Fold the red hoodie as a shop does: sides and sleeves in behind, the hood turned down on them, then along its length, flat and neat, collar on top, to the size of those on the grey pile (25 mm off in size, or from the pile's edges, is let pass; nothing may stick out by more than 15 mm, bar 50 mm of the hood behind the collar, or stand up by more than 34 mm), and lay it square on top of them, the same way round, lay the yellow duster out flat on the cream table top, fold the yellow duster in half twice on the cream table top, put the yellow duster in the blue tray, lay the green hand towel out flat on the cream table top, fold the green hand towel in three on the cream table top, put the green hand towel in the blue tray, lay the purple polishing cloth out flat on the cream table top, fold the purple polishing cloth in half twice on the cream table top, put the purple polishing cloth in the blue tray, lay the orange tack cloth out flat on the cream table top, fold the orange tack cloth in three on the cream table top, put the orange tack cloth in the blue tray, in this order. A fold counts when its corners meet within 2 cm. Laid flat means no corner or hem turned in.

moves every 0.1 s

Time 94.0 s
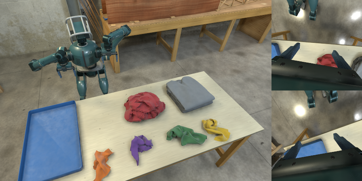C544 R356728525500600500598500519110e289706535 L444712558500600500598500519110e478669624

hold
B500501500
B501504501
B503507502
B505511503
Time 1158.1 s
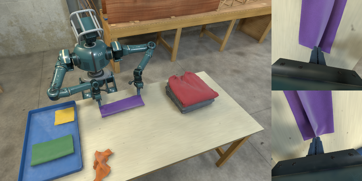C544 R425773479511595472535469412001e352716461 L508773513504595468465531588002e537697596

R498509505 L498509506
hold
hold
hold
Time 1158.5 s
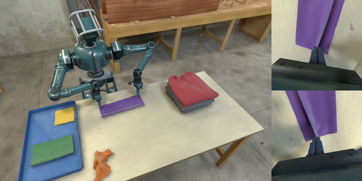C544 R424776481512595470535468412001e352717462 L507776515504594466465533588002e536697597

R499503504 L498502504
R498506508499500500500 L497505507499501500500
R498506510 L496506509
R498506509499500500500 L496506509499500499500
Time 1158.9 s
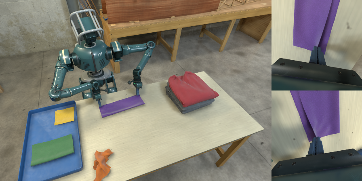C544 R424778484512594469535467412001e353719462 L506778518504594465466534588002e535697599

R498507508499500500500 L497507507
R498507507 L498507505
R498506506 L498507505
R498506504 L498507506
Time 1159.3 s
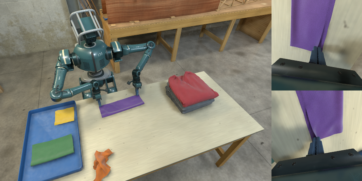C544 R423781487512594468535466413001e354722463 L505781521504594465466534587002e535697600

R498504503
L500501501
R500500500
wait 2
R500500502 L499500501
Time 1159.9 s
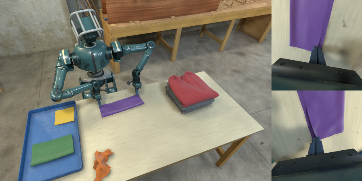C544 R422782488512594468535466413002e353722463 L505782522504594465466534587002e535697600

R499500503 L499500503
R498500504500500499500 L499501504
R498500504 L499501504
R499500503
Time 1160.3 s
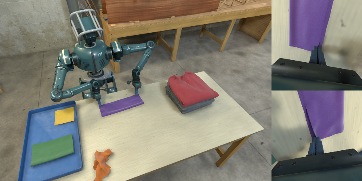C544 R422782489513594468535466413002e353723463 L504782523504594465466534587002e535697601

hold
hold
hold
R500500500501500501514 L500499500501499499514
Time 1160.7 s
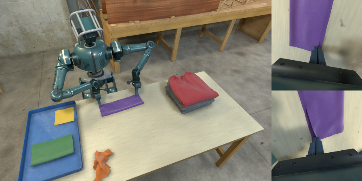C544 R421782489513594469535466413002e353723463 L504782523505594465466534587003e535697601

L499499501
R500500500501500500500 L499499500501500500500
R500500501502500501500 L499500501502500501500
R498500504504500502500 L499500504504500502500
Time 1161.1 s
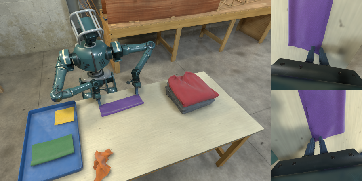C544 R421782490512595471535468412016e353723463 L504782523505594467465532588016e535697600

R497501507507500503500 L498501507507500502500
R496502509509500503500 L497501508508500503500
R497501509509500503500 L496501509509500503500
R497500509508500503500 L496500510508500503500
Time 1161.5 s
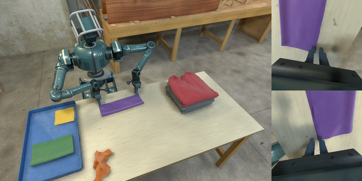C544 R420782494507598484536482409016e352723464 L502782527500598480464519591016e536697599

R497499508507500503500 L496500510508500503500
R497499509507500503500 L496500509508500503500
R497497508507500503514 L496497508507500503514
R498487503506500502500 L499486503506500501500
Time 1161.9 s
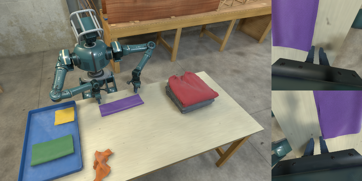C544 R419781497502600494537494407023e352723464 L500781531496599491463507593020e536697598

R500476498505501501500 L501475497505500500500
R502471495504500502500 L502470494505500500500
R503472495504500502500 L502472494505500499500
R502483497 L501483497
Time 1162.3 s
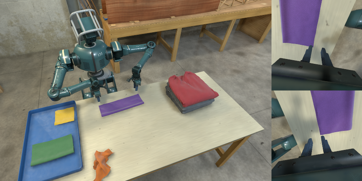C544 R419769495500600500536500407030e352717462 L501769529496600498463501593030e537696596

R500495498 L500495499501500500500
hold
hold
hold
hold
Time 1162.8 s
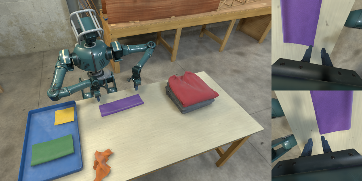C544 R419769495500600500536500407030e352717461 L501768529496600498463500593030e537696595

R491495495500503500520 L491497493500506500514
R482490490500507500500 L482494486500513499500
R479489487500509500500 L477492483500515499500
R479489488500509500500 L477492484500515499500
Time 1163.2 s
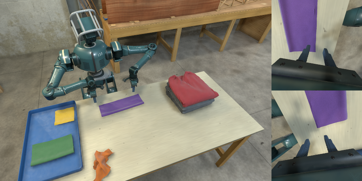C544 R413765491500600500528500404050e344715461 L495766524497600499478500598044e539696585

R479489489500509500500 L478493484500516499500
R479490489500509500500 L478494483500516499500
R480490488500509500500 L478493483500515500500
R480489488501509500500 L478493485500515500500
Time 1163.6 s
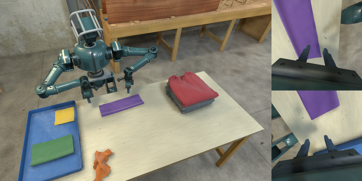C544 R403760485501600501513500401050e332711463 L484762515498600500505500600044e540694568

R479489488500509501500 L478493485500515499500e494491462
R479489488500509501500 L478493483500515499500
R479489488500509500500 L479493483500515499500
R479489488500509500500 L479493484500515500500
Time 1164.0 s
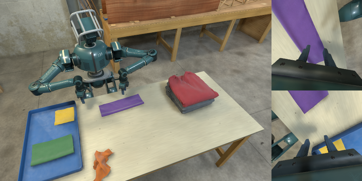C544 R395755480500600501500501400050e321708467 L475760509500600500525500597044e537691551

R479489489500508500500 L479493485500515500500
R480489488500509500500 L479494484500516499500
R482492486500511500500 L475500482500516499500
R485495484500512501500 L470507481501515499500
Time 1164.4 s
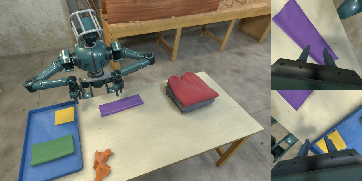C544 R385751474501600501483501401050e311704472 L463758501501600501551499586044e531689536

R486497484500513501500 L468511480501515499500
R486497484500513500500 L469511480501515500500e472503464
R486497483500513500500 L469511480501515500500
R486497483500513500500 L468511481500515499500
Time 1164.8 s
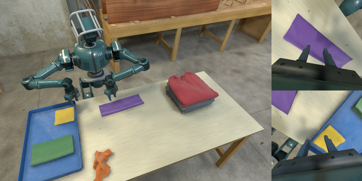C544 R379749466500600501464501407050e305703476 L449763492503600502569496572044e518691519

R485497483500513500500 L468512481500516499500
R485496484500513500500 L470511481500516499500
R486496484500513500500 L469510481501515499500
R485497484500513500500 L468510481501515500500
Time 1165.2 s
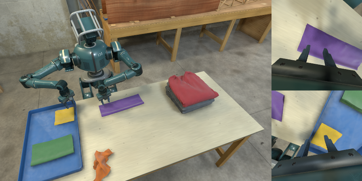C544 R373748459501600501446501416050e301701479 L435768483505600503584494553044e503695507

R485497484500513501500 L468511480501516500500
R486497485499512501500 L471514481500514499500
R492498490499507500500 L482525488500509499500
R497499497 L494535496
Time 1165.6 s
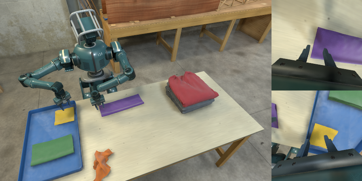C544 R368747454501600500434501425050e299700482 L425777476507600503592492538044e490700500

L500525500499500501500
hold
L500500500
hold
hold
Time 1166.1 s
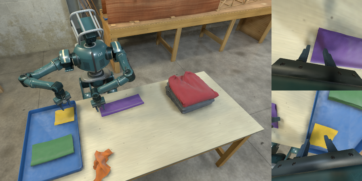C544 R368747454500600500434500424050e298700482 L425782476506600502592493538044e489704500

L499504499
L497507498
L498505499
hold
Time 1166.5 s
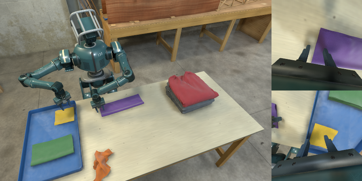C544 R368747454500600500435500424050e299700482 L425784476506600502592493538044e488705500

hold
hold
L500501500
L500503500
L500504500
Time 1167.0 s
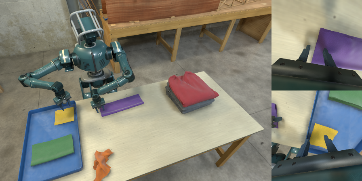C544 R368747454500600500435500424050e299700482 L425784476506600502592493538044e488705500

L500503500
L500503500
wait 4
L500503500500500500500
L500503500500500501500
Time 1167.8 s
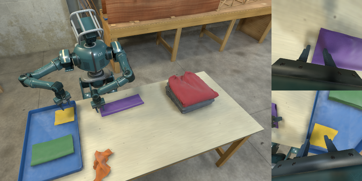C544 R368746454500600500435500424050e299700482 L425784476506600502592494538044e488705500

L501503500500500501496
L502503501
L503503501500500499495
L504503502
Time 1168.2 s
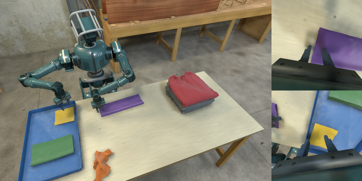C544 R368747454500600500435500424050e298700482 L425785476504600501592495538036e489706501

L504503502501500498495
L505503502
L504503502501500499494
L505503502
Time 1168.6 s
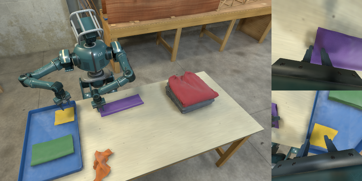C544 R368747454500600500435500424050e298700482 L426785476505600502592494538027e489705501

L505503502501500499493
hold
L503503502500500499495
L503503502
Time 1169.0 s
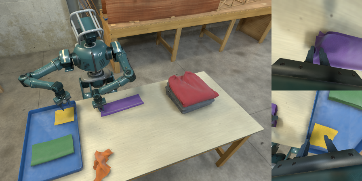C544 R368746454500600500435500424050e299700482 L427785477506600502592493538018e490705501

L503503502501500499494
L504503502501500499500
L503503501500500499496
L503503501
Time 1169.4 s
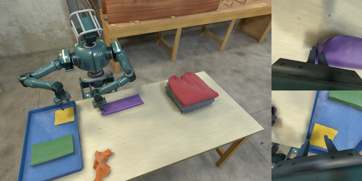C544 R368746454500600500435500424050e299700482 L428784477508600503592492538010e490705501

L503503501501500499497
L504502501
L503503501
hold
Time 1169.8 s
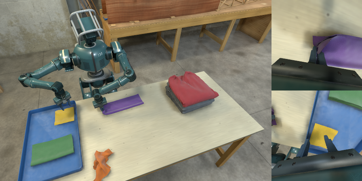C544 R368747454500600500435500424050e299700482 L429784478509600503592491538005e491705501

hold
L501502501
L501503501
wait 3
L502493501
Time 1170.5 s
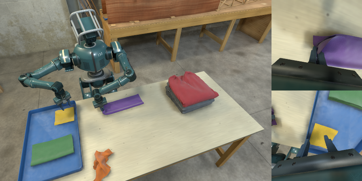C544 R368746454500600500435500424050e299700482 L429784478509600503592491538005e491705501

L504484501500500500500
L503479501500500500495
L503479502500500500500
L505479502
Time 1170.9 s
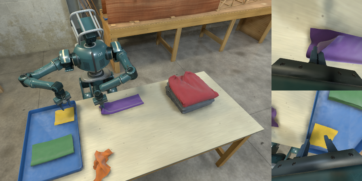C544 R368746454500600500435500424050e299700482 L431775478508600503592491538003e494700502

L509479504500500501500
L511480505
L511480505500500501500
L511480504
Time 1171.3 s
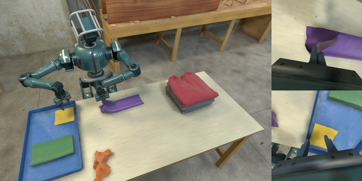C544 R368746454500600500435500424050e299700482 L436766481507600502592493538003e500695505

L510481503
L505488502500500500500
hold
hold
hold
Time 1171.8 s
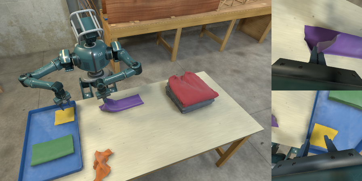C544 R368746454500600500435500424050e299700482 L438762481507600502592493538003e503692506

hold
hold
L497506498501500498500
L493512496501500497500
L491514496501500496500
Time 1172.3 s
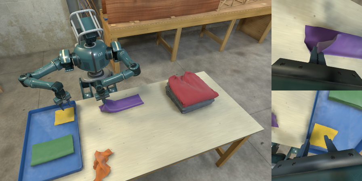C544 R368747454500600500435500424050e299700482 L436765480510599504592489538003e500693505

L491514496501500496500
L491513495502500496500
L492513495502500496500
L492513497502500495500
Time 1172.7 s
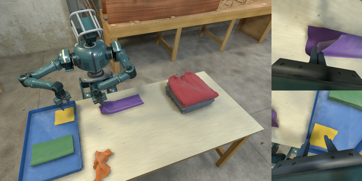C544 R368747454500600500435500424050e299700482 L432771478516598507591482538003e491696501

L492514498502500494500
L493515498502500494500
L493515497502500494500
L493515497502500493500
